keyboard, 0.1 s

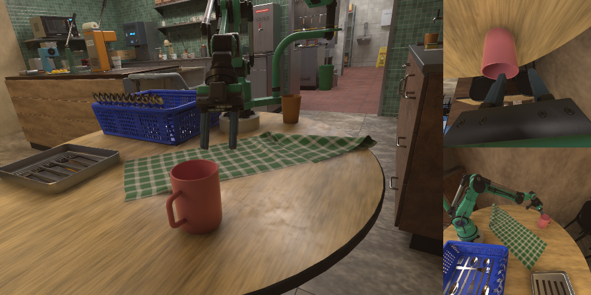R -16 143 397, -11 80 -59, 98 0 -18, 36. Camera 278, -3 36 93, 100 8 0

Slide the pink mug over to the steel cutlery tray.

> a1 s1
